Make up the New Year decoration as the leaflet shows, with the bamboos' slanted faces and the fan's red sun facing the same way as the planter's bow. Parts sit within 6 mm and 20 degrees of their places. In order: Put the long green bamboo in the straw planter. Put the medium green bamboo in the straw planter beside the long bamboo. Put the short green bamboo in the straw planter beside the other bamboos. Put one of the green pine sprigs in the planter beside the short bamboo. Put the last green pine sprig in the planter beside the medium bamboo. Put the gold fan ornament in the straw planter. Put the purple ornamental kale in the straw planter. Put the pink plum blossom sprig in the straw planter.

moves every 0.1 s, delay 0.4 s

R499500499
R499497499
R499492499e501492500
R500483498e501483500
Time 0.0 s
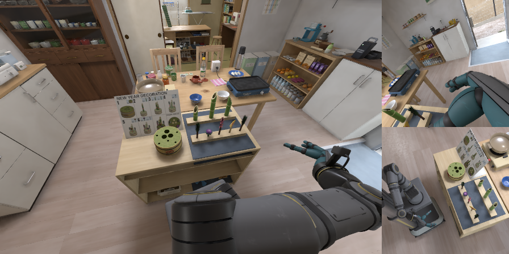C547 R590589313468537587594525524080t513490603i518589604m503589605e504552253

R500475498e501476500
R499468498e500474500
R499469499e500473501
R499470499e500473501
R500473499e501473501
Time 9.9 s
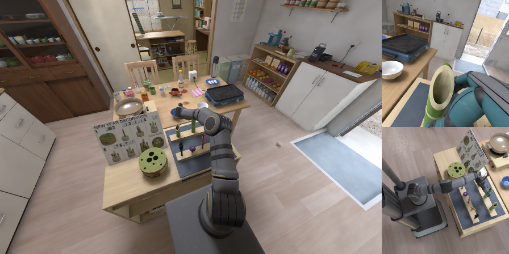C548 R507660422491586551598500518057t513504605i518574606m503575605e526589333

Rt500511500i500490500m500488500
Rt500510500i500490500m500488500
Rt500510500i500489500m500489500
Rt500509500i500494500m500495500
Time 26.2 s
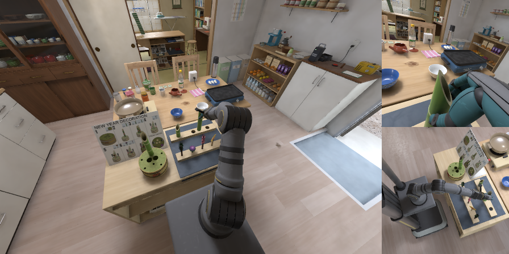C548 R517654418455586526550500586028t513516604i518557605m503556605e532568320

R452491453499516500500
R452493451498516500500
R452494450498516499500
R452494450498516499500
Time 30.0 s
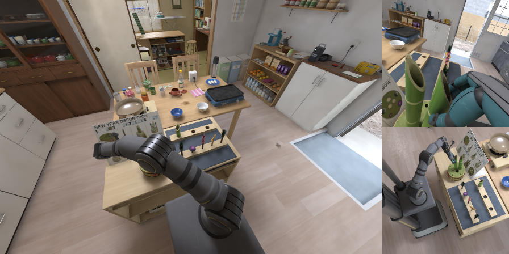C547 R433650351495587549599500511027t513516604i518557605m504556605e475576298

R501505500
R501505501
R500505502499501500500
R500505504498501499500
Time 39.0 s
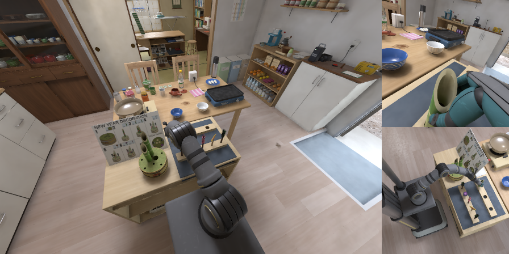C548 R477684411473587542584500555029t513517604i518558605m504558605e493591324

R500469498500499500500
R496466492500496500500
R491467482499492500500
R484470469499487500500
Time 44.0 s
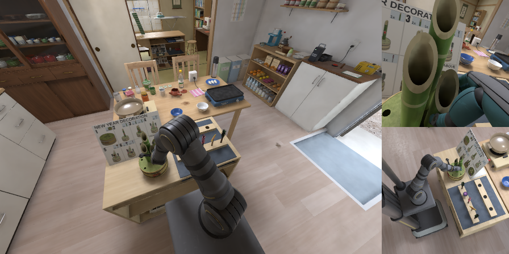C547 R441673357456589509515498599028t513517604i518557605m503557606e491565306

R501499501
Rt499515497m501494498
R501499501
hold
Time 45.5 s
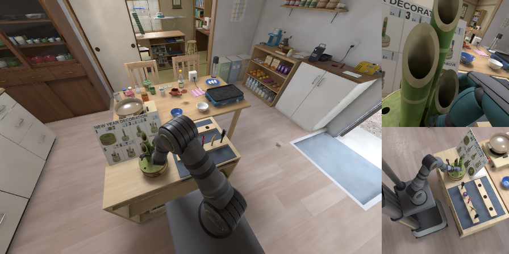C547 R441675358455589509515498599031t513514605i518558605m504558606e491566307

Rt500499500i500504500
R502499501
R506497500
R511494500t500501500
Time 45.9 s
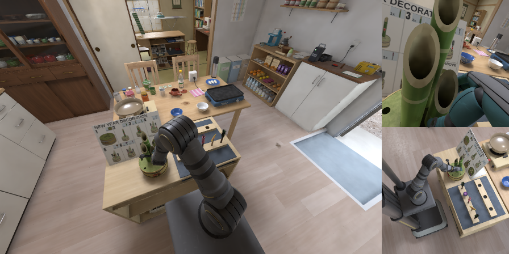C547 R441675357455589509515498599045t512509605i518567605m504566606e491566307

R522488501
R533482504t500498500i500503500m500503500
R543475510500499500500t500493500i500508500m500508500
R548472515499498500500
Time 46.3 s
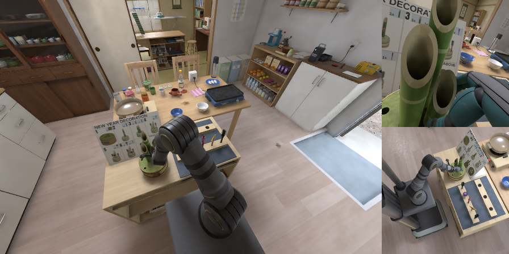C547 R442675357455589509515497599047t513509605i518569605m504569606e491566307

R551470520499497500500
R552471522499496500500
R553474523499496500500
R555479521499496500500
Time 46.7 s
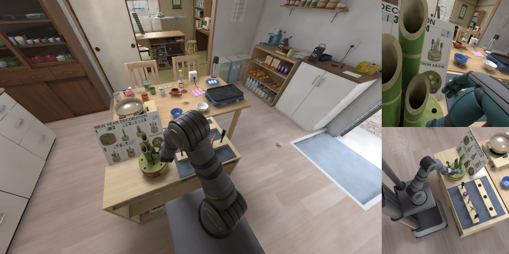C547 R453668359455589509514497599056t512506605i518574606m504574606e498560305

R556490516499497500500
R555501510499497500500
R545515505
R533522502
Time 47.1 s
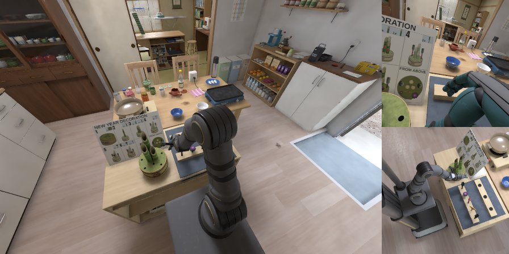C548 R472660364455589506510498599062t512502605i518577605m504577606e514554300

R517522501
R506517500
R500510500
hold
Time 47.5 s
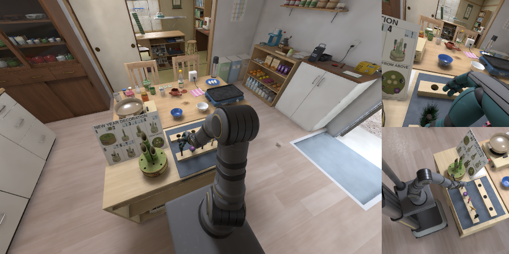C548 R489661367455589504507499600062t512502605i518577605m504577606e526553301

hold
hold
hold
hold
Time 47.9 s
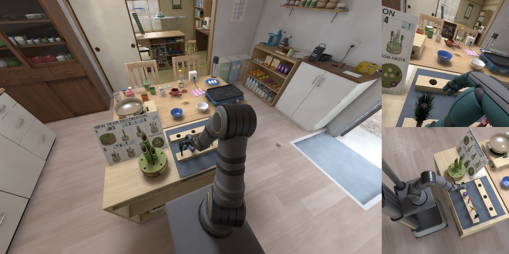C548 R492666367454589504507500600062t512502605i518577605m504577606e528556306

hold
R499500500
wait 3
R496504501
R493509501
R488516501
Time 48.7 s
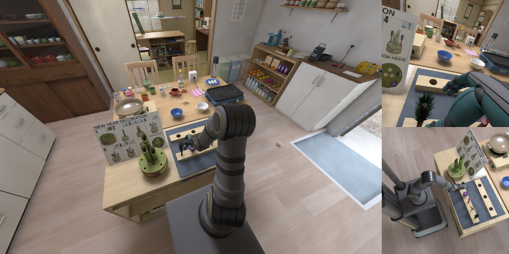C548 R492666367455589504507499600062t512502605i518577605m504577606e527556307

R485520501
R486519501
R489515501
R494509500
R497504501500500500500
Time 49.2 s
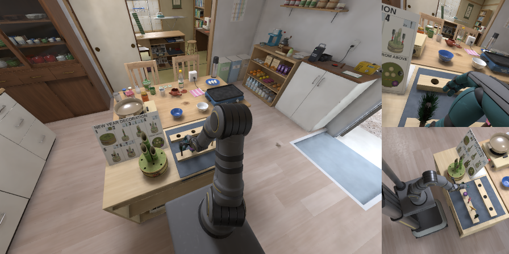C548 R490669368454589504507499600062t512502605i518577605m504577606e526558309

hold
Rt500503500i500498500m500497500
Rt500508500i500492500m500492500
Rt500512500i500488500m500488500
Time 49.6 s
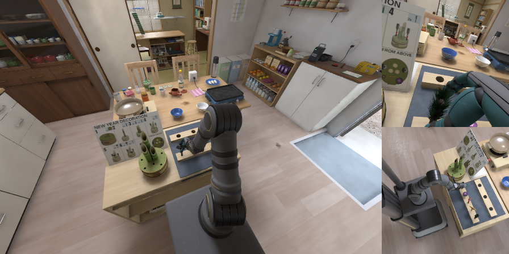C548 R485674368454589504507500600062t512502605i518577605m504577606e523562314

Rt500511500i500488500m500488500
Rt500511500i500488500m500488500
Rt500510500m500494500
Rt500502500i500494500
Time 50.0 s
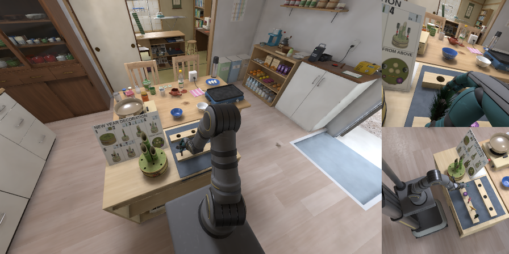C548 R485675368455589504507500600056t513505605i518574605m504574606e522562314

Rt501504499i499496499m500498499
Rt501510497i499493498m500496498
Rt501517496i499490497m500494498
R501498500
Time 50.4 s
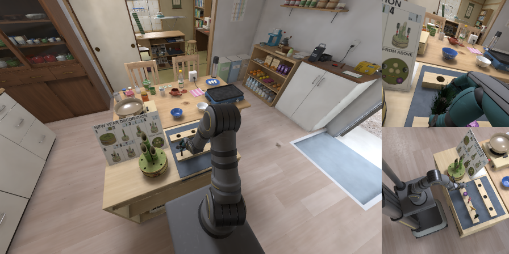C548 R485675368455589504507500600033t512515605i518561606m504561606e522562314

R501493500t501517497i500489498m500494499
R500486500
R500477500
R498468500
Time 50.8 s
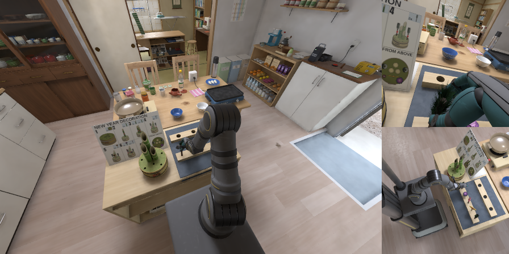C548 R485675368455589503507500600032t513516604i518560605m504560605e522562314

R491464499500499500500
R480464498
R463466497499497499500
R450468496499496499500
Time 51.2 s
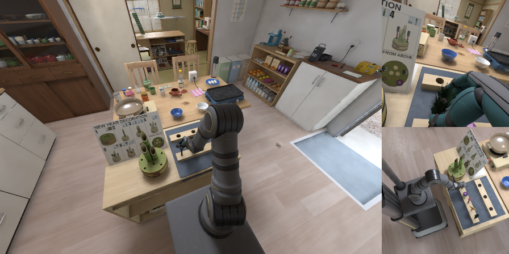C548 R485671368455589504507500600031t513516605i518560606m503560606e523560311

R441472495499495499500
R439477495500495500500
R445484495500496500500
R454491495500496500500
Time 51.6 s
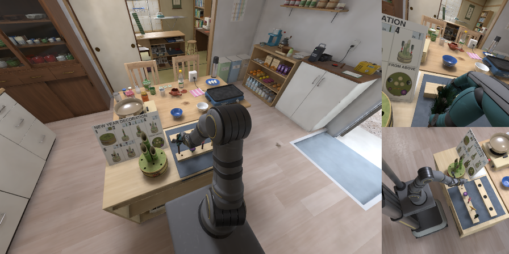C548 R479659367455589503506500600031t513516605i518560606m503560606e522553301

R469499497
R483505498
R493507500
hold
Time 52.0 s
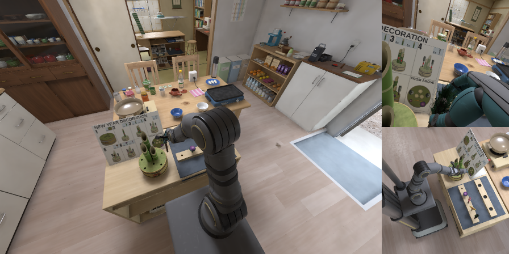C548 R460651365456590500500500600031t513516605i518560606m503560606e513552296

hold
hold
hold
hold
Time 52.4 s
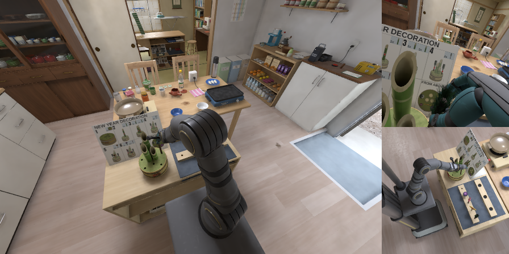C547 R449651366456590499498500600031t513516605i518560606m503560606e505553298

hold
R502499501
hold
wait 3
R501501501
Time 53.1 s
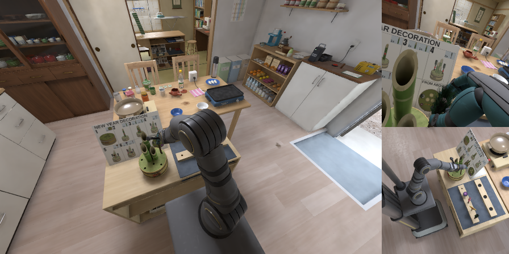C547 R449651366456590499498500600031t513516605i518560606m503560606e505553298

R501502501
R501504501
R500505501
R500506501
R500507501
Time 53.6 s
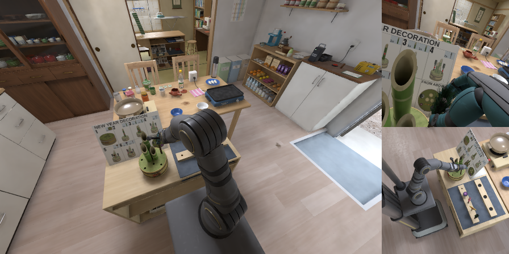C547 R450651367456590499498500600031t513516605i518560606m503560606e505553298

R501507501
R501507500
R501507500501500499500
R500507499
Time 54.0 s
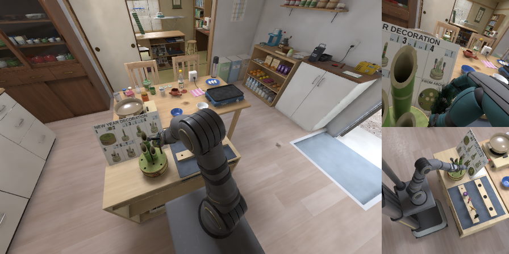C547 R449653367456590499498500600031t513516605i518560606m503560606e505554299

R500507498502500499500
R500507498
R500506498502500500500
R500506499
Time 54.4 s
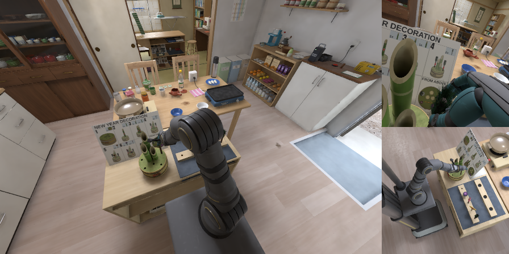C548 R452656364456590499498500600031t513516605i518560606m503560606e506556299

R500507499
R501507500
R501507501
R501507501
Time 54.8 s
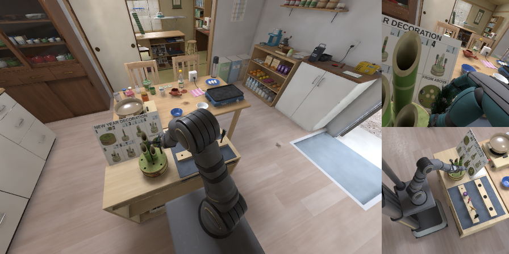C547 R449658366457590501498498600031t513516605i518560606m503560606e503556302

R501507501
R500507500
R500507500
R500507500
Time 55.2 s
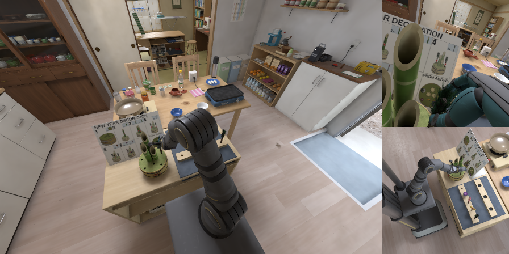C547 R449661366457590501498497600031t513516605i518560606m503560606e502557303

R501507500
R501507501
R501507501
R501507501
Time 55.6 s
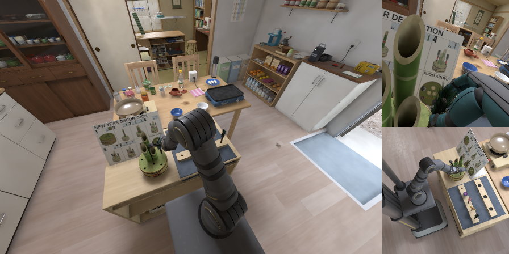C547 R449663366457590501498497600031t513516605i518560606m503560606e501558305

R501507500
hold
R501499500
hold
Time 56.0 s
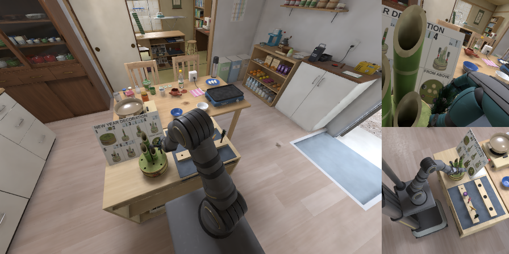C547 R449666366457590501498497600031t513516605i518560606m503560606e500559306

hold
hold
hold
hold
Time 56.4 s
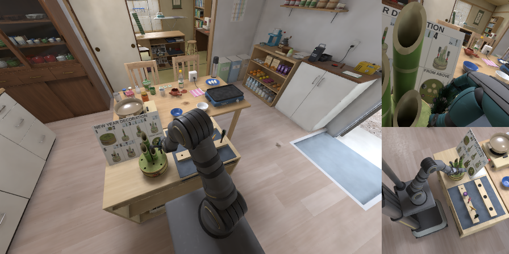C548 R451667364457590502498497600031t513516605i518560606m503560606e502561305

Rt500510498i499493498m500496499
Rt500502500i500499500m500499500
Rt500499500i500501500m500501500
Rt500499500i500502500m500502500
Rt500499500i500502500m500503500
Rt500498500i500503500m500503500
Rt500493500i500508500m500507500
R500499500t500492500i500509500m500509500
Rt500495500
hold
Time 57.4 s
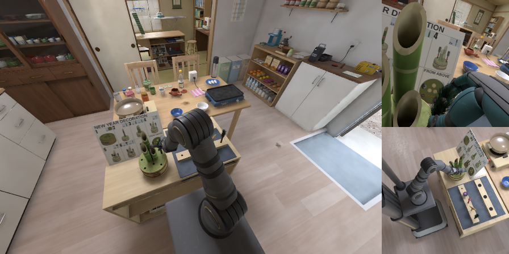C547 R450666366457590501498497600036t513514605i518562606m503563606e500560307

hold
hold
R503500501
R508499501
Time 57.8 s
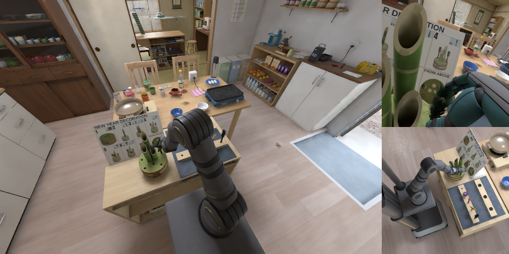C547 R449666366457590501498497600051t513507605i518571606m503571606e500560307

R517497502500500499500
R531495504500500498500
R544492507500499496500t500495500i499505500m500505500
R554491509500499494500
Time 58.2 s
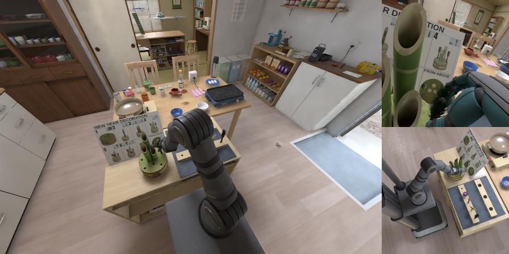C547 R450666366457590501498497600052t513507605i518572606m503572606e500560307

R559489512500498491500
R561489514500497488500
R562489516500496486500
R562489517500496485500
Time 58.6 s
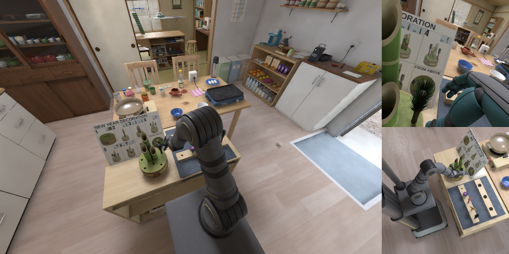C547 R461664367459591501497497600057t513505605i518574606m503574606e506558307

R562489518501496485500
R561489519501496485500
R561490519501495484500
R560492520501494484500
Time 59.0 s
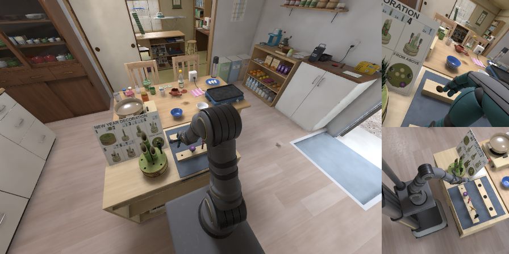C548 R483662370472596500493498600062t513502605i517576606m503577606e517554302

R560494520502494483500
R560497522502494483500
R560501522503494482500
R559505523503495481500
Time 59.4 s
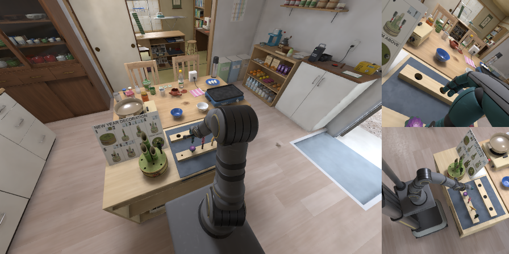C548 R505658376490599501488498599062t513502605i517576606m503577606e525553300

R557509523504495480500
R553511523504495479500
R549513522505495479500
R542514520505496481500
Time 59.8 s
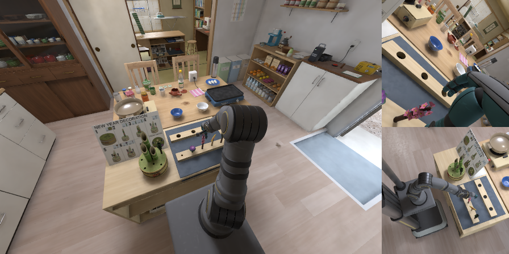C548 R526658383510599503480499598062t513502605i517576606m503577606e531554302

R534514516504497485500
R523512511
R514510507
R507506503501500498500
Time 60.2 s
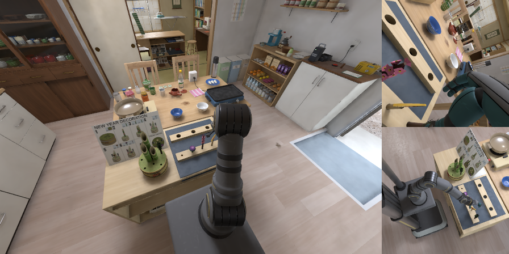C548 R544662391532594509474500597062t513502605i517576606m503577606e527558309

R503503501
hold
hold
hold
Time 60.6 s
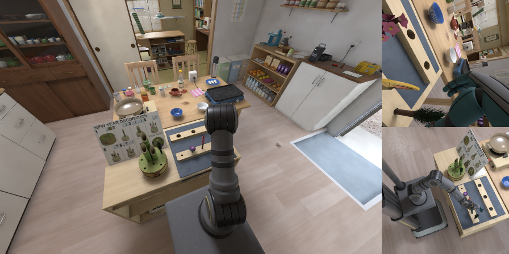C548 R552666394541590512472500596062t513502605i517576606m503577606e523564316

hold
R499500500
hold
R499500500
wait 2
R503504501
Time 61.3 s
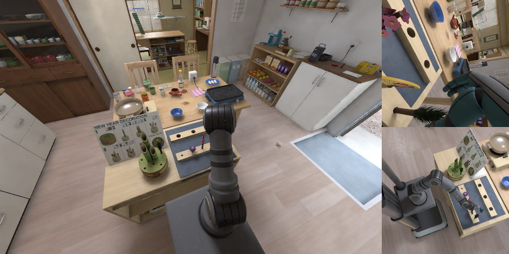C548 R553666395542590512472500596062t513502605i517576606m503577606e522564317

R507510502
R512517504
R515520505
R514519504
R511515503
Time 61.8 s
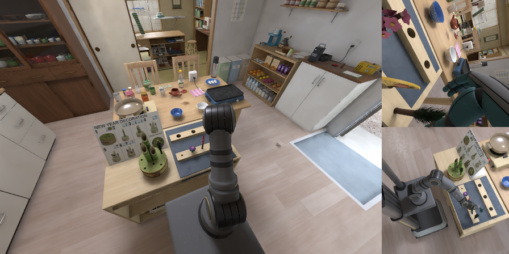C548 R553667395542590512472500596062t513502605i517576606m503577606e522565317

R507509501
hold
hold
Rt500501500i500499500m500498500
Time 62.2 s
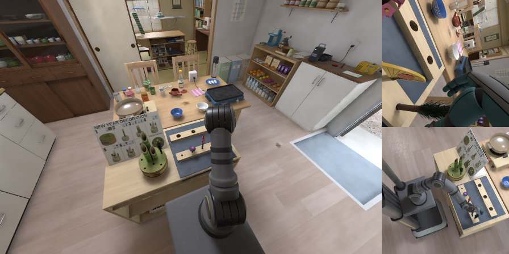C548 R557673396542590512472500596062t513502605i517576606m503577606e524569321

Rt500507500i500494500m500492500
Rt500511500i500490500m500488500
Rt500511500i500490500m500488500
Rt500510500i500490500m500487500
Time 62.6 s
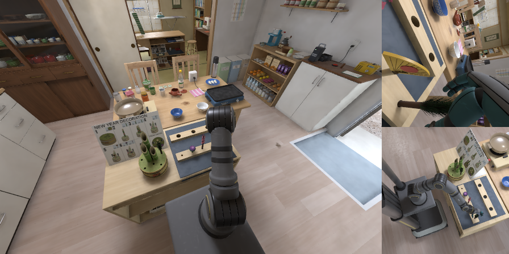C548 R559675396542590512472500596062t513502605i517576606m503577606e525571323

Rt500510500i500488500m500494500
Rt500510500i501494500m500494500
Rt500500499i500498499m500498499
Rt501506498i500495498m500495498
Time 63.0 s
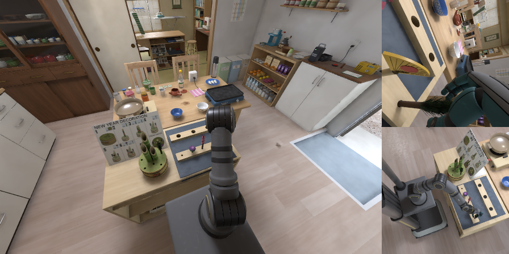C548 R559675396542590512472500596040t513512605i517566606m503564606e525571323

Rt501512497i500490498m501494498
R500499501t502518496i500489498m501494498
R500493501
R500486501i499489497m500494498
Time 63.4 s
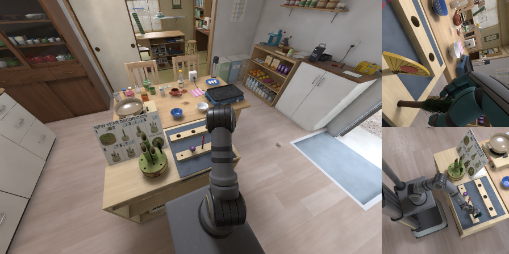C548 R559675396542590512472500596033t512515605i518561606m503560606e525571323

R500476500
R499470499
R495471492500501500500
R489476482500503500500
